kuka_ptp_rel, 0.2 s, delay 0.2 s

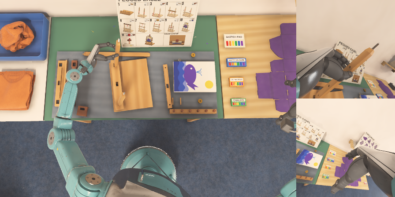R joints 122 22 -52 66 64 -115 34, 532 -197 597, 0 0 -100, 100 0 0, 96, tips 15 -12 123, 21 106 124, 4 106 125. L joints 26 50 -3 77 110 -36 21, 610 411 250, 48 -86 -20, -87 -49 0, 17, tips 15 -31 125, 24 -63 126, 6 -62 125. Torso joints 330. Base. Camera 306 129 1154, 16 6 -98, 37 -93 0

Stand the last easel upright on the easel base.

L: PTP_REL {A1 -0.08, A2 -0.78, A3 0.67, A4 -0.77, A5 0.61, A6 -0.66, A7 -1.61}
L: GRIP(2.3)
L: SET_thumb({thumb_x -1.1, thumb_y -0.1, thumb_z -0.5})
